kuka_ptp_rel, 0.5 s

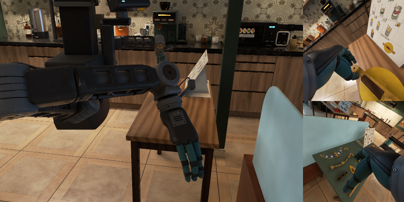R joints 30 118 -15 138 -97 90 -65, 362 -445 1053, 13 5 -99, 26 -96 -1, 96, tips 15 -12 123, 21 106 124, 4 106 125, -13 107 122. L joints 59 108 -61 97 63 -80 79, 351 750 981, 0 0 -100, -10 -99 0, 34, tips 15 -22 125, 24 -71 125, 6 -71 125, -10 -40 66. Torso joints 415. Base. Camera 262 -990 1438, 1 93 -38, 100 -1 0

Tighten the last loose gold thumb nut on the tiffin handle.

L: PTP_REL {A1 -0.07, A2 0.95, A3 -1.38, A4 0.82, A5 0.36, A6 2.67, A7 -1.13}
L: GRIP(19.2)
L: SET_thumb({thumb_x 0.2, thumb_y -5.7, thumb_z 0.0})
L: SET_index({index_x 0.1, index_y 8.8, index_z 0.1})
L: SET_middle({middle_x 0.6, middle_y 9.9, middle_z 0.1})
L: SET_ring({ring_x 0.0, ring_y -0.1, ring_z 1.7})
